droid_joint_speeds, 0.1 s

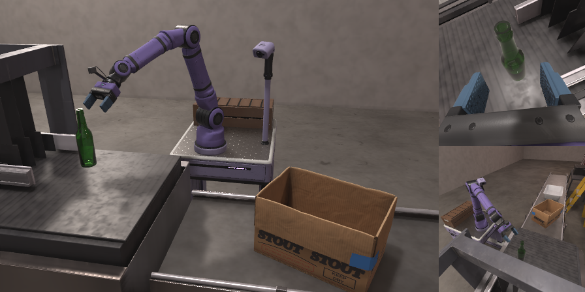R joints 34 13 6 96 34 17 -40, 861 -388 219, 81 -24 -54, -29 -96 0, 76. Camera 2121 341 654, -90 -17 -41, -18 98 -1

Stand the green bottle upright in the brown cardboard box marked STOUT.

[-0.30, 0.43, -0.27, -0.55, -0.28, 0.11, 0.35, 0.22]
